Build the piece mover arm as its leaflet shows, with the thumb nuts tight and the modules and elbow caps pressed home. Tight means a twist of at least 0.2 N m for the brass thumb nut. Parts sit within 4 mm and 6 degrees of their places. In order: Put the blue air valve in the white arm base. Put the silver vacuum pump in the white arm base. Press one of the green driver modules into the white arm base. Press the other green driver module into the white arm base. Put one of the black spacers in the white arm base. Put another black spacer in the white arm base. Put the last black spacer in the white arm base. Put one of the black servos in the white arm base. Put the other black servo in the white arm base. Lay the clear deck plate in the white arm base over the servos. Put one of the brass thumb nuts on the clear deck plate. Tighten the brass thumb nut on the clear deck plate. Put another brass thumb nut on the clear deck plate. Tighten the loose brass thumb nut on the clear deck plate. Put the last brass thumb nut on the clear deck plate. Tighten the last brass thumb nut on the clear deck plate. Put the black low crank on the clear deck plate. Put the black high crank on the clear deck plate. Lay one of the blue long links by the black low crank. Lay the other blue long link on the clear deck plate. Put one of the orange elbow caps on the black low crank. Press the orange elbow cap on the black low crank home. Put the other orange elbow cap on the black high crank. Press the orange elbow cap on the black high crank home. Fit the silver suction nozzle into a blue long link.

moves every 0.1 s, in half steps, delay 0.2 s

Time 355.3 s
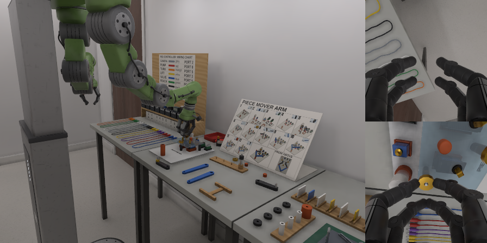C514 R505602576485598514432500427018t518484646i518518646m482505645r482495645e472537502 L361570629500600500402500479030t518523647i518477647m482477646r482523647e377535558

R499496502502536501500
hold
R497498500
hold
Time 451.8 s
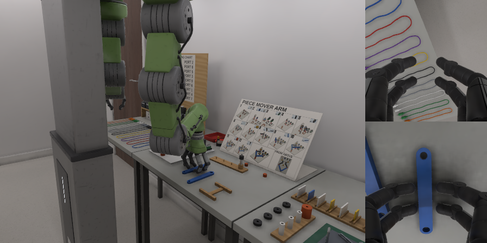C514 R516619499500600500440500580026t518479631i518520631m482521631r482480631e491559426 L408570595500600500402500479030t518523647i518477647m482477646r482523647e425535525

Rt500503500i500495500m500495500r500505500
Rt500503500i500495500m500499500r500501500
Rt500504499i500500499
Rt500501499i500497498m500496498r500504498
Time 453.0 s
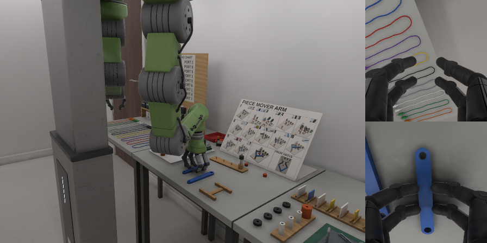C514 R516619499500600500440500580014t518483630i518514630m482516630r482484630e491559426 L408570595500600500402500479030t518523647i518477647m482477646r482523647e425535525

R498418503500490500500
R488418516500462500500
R477432530498430499500
R469456544498402499500
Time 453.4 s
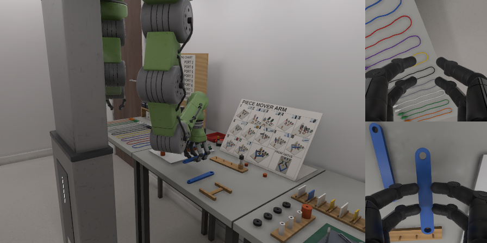C514 R516605499500600501435499576014t518483630i518514630m482516630r482484630e492558427 L408570595500600500402500479030t518523647i518477647m482477646r482523647e425535525

R466476552499388502500
R464484553499382502500
R463484552500380500500
R463486552502380501500
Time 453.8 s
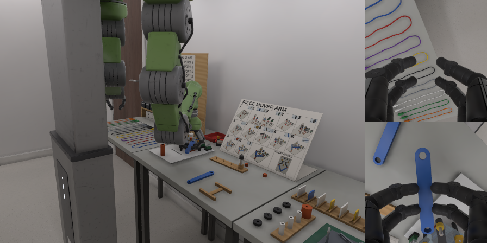C514 R510597509500600500401500516014t518483630i518514630m482516630r482484630e493554435 L408570595500600500402500479030t518523647i518477647m482477646r482523647e425535525

R463486552502380501500
R464484551502382501500
R464484551502382501500
R463484552502382501500
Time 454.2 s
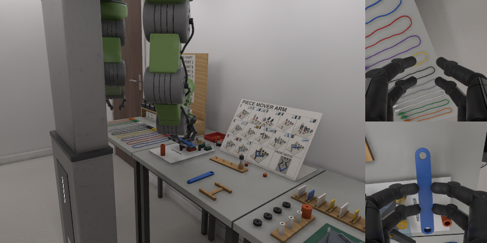C514 R502595520500600499423500436014t518483630i518514630m482516630r482484630e493550445 L408570595500600500402500479030t518523647i518477647m482477646r482523647e425535525

R464486553503380500500
R463486552503380500500
R464484551503380500500
R464484551502382501500
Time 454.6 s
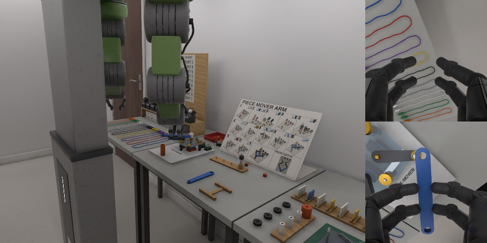C514 R495592532500600499497499400014t518483630i518514630m482516630r482484630e492544455 L408570596500600500402500479030t518523647i518477647m482477646r482523647e425535525

R464486551502382501500
R465488549502388501500
R469496544502400501500
R479516531503426500500
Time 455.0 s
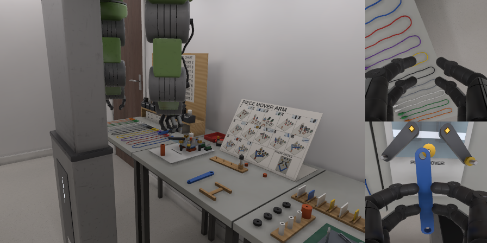C514 R487590543500600499573500432014t518483630i518514630m482516630r482484630e490537465 L408570595500600500402500479030t518523647i518477647m482477646r482523647e425535525

R485536519503450500500
R494544505502476501500
R498540499502492501500
R501526496
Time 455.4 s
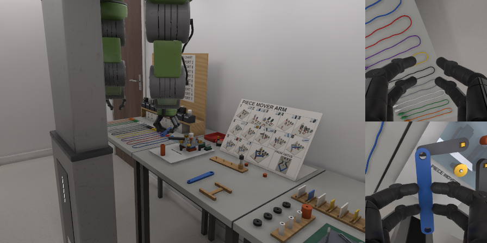C514 R483594549500600499596499474014t518483630i518514630m482516630r482484630e487534472 L408570596500600500402500479030t518523647i518477647m482477646r482523647e425535525

hold
hold
hold
R502500501
R502502504
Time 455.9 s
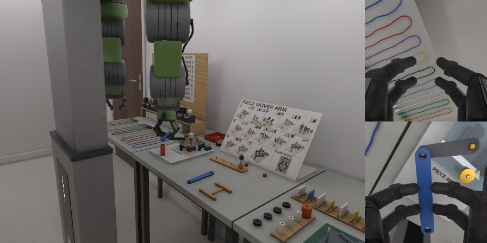C514 R482599549500600500597500475014t518483630i518514630m482516630r482484630e487536472 L408570595500600500402500479030t518523647i518477647m482477646r482523647e425535525

hold
Rt500504498
R500498497
hold
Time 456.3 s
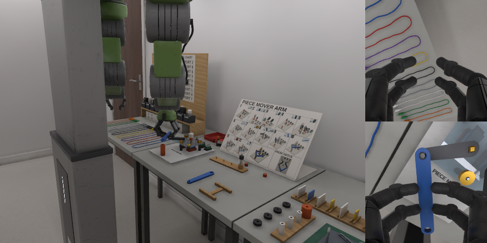C514 R483599550500600500597500474014t518483630i518514630m482516630r482484630e487535473 L408570595500600500402500479030t518523647i518477647m482477646r482523647e425535525

R500500497
R500502497
R500506497
R500506497
R500508497
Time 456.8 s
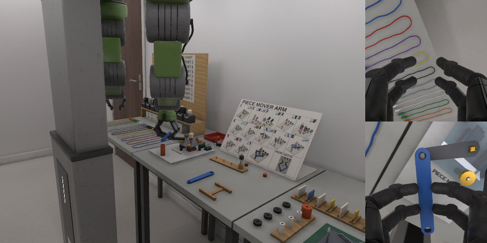C514 R483600550500600500597500474014t518483630i518514630m482516630r482484630e487535473 L408570595500600500402500479030t518523647i518477647m482477646r482523647e425535525

R500510497
R499512494
R500514493
R499512494
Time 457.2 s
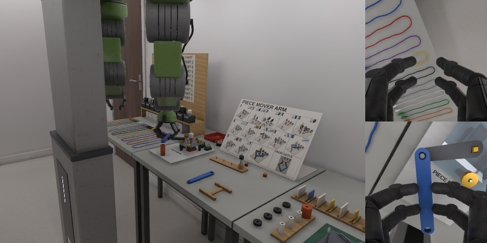C514 R483602550500600500597500475014t518483630i518514630m482516630r482484630e487536473 L408570595500600500402500479030t518523647i518477647m482477646r482523647e425535525

R499508494
hold
hold
Rt500502499i500495498m500494497r500506497
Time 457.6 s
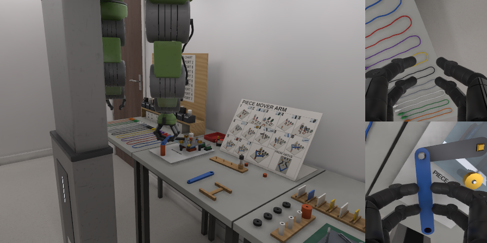C514 R483604549500600500597500474015t518483630i518514630m482516630r482484630e487537472 L408570595500600500402500479030t518523647i518477647m482477646r482523647e425535525

Rt500501500i500499500m500499500r500501500
Rt500499500i500501500m500501500r500499500
Rt500498500i500502500m500502500r500499500
Rt500498500i500502500m500502500r500498500
Rt500497500i500503500m500503500r500497500
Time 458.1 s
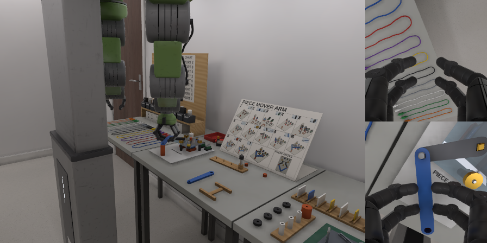C514 R483604549500600500597500474017t518482630i518515630m482517631r482483631e487537472 L408570595500600500402500479030t518523647i518477647m482477646r482523647e425535525

Rt500496500i500504500m500504500r500496500
Rt500498500i500505500
hold
hold
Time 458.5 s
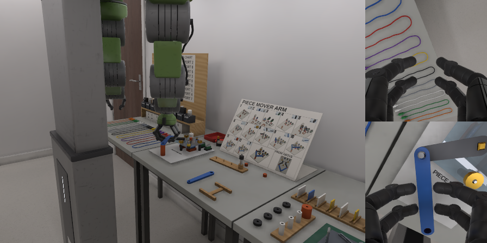C514 R483604549500600500597500474024t518478630i518518630m482520631r482479631e487537472 L408570595500600500402500479030t518523647i518477647m482477646r482523647e425535525

hold
Ri500501500
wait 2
R500480497
R503462492500508500500t501498501i500502500m500502500r500499500
R511448476500532500500
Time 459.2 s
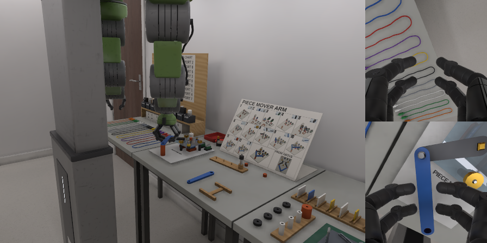C514 R483604549500600500597500474028t518478630i518522630m482522631r482478631e487537472 L408570595500600500402500479030t518523647i518477647m482477646r482523647e425535525

R521452456500562500500
R532470439500590500500
R537494428498608499500
R541508420497616500500
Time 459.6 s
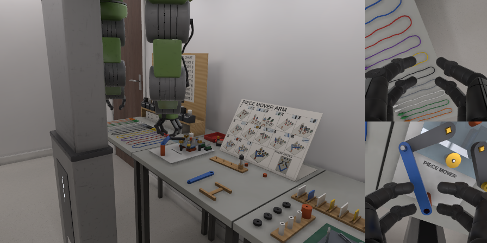C514 R486595544500600501585501448031t519476631i518524631m482523631r482477631e489537467 L408570596500600500402500479030t518523647i518477647m482477646r482523647e425535525

R541510420497618500500
R541510423498616499500
R541510423498616499500
R542512422498618499500
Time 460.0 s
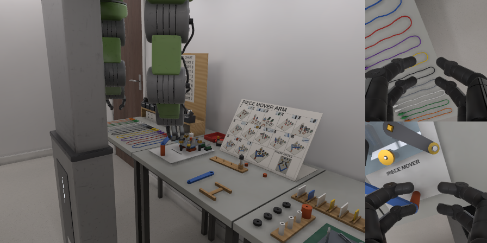C514 R494596528500600501520501402031t519476631i518524631m482524631r482477631e491544453 L408570595500600500402500479030t518523647i518477647m482477646r482523647e425535525

R541512420499618502500
R541510420499618502500
R541510420497618500500
R542510422497616500500
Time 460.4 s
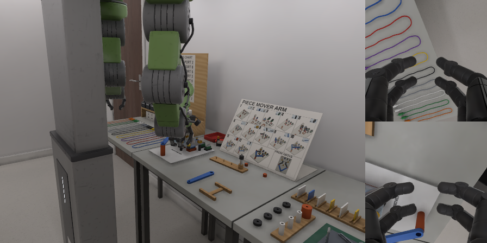C514 R502598513500600501442501419031t519476631i518524631m482524631r482477631e492550439 L408570595500600500402500479030t518523647i518477647m482477646r482523647e425535525

R542512422498616499500
R541512420498618499500
R541512420498618499500
R539512422499614502500
